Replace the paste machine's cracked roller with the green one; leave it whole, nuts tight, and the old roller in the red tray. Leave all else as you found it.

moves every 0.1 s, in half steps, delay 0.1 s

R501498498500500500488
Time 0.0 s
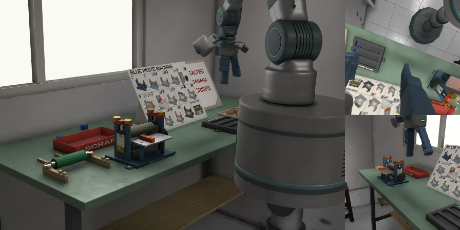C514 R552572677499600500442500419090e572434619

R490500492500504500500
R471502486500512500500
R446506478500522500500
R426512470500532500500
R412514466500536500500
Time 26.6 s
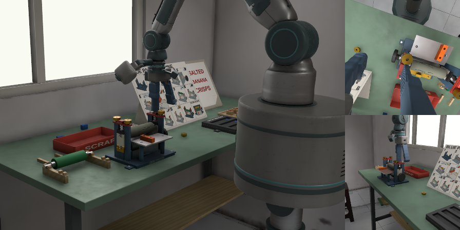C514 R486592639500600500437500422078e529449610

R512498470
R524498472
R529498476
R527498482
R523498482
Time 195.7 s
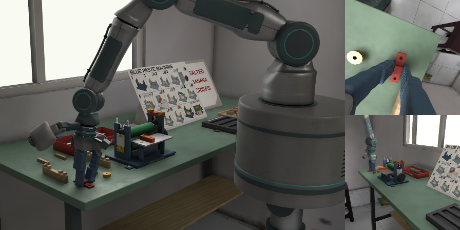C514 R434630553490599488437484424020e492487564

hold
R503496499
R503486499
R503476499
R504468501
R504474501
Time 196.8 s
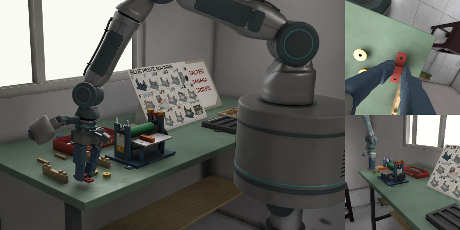C514 R434626553490599488437485424019e493483564

R506478508
R512460521499500502500
R519440542
R527430558
R531424570
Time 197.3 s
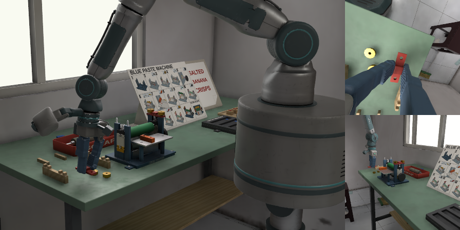C514 R436619557489599488438484424019e496477567

R534424573
R536424575
R535424577
R537428578
R538432581
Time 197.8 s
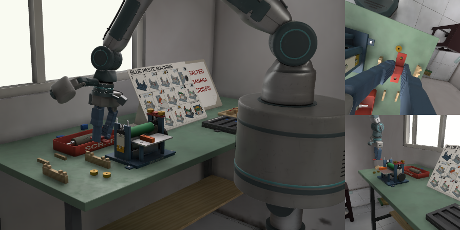C514 R444600576489599488438483424019e507460578

R541440586
R541450590
R537470582
R533490570500500500500
R522508548
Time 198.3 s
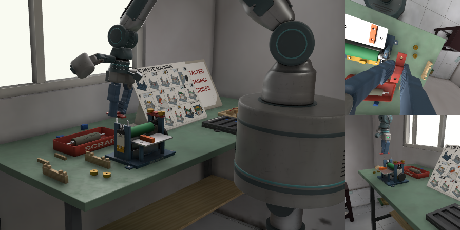C514 R454587598489599487438483424019e519449589

R513516525
R506516508
R504510501
R504504501500500500500
hold
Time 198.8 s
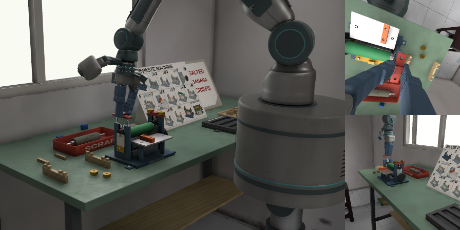C514 R457590604489599487438483424019e519451593

hold
hold
R503498499500498500500
R503500499
R503504499
R502506501
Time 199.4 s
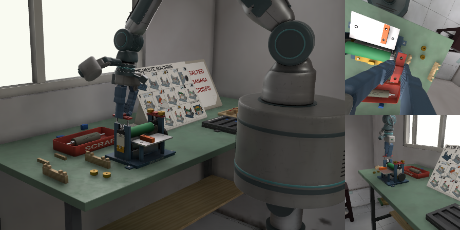C514 R457591604489599487438483423019e518451594

R502510501
R502514501
R503516499
R503516499
R502510501
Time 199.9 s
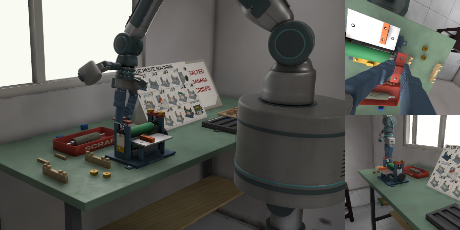C514 R457594604490599487438483423019e516453594

R502504501
R502500501
hold
hold
hold
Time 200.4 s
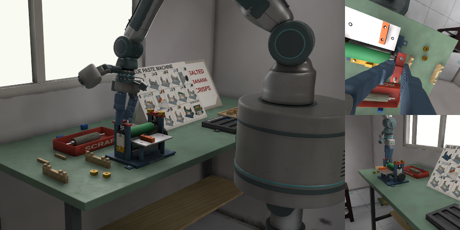C514 R457596604489599487438483423019e515455595

R504498499500500500514
R504498499500500500511
hold
hold
R500488500
R499474497
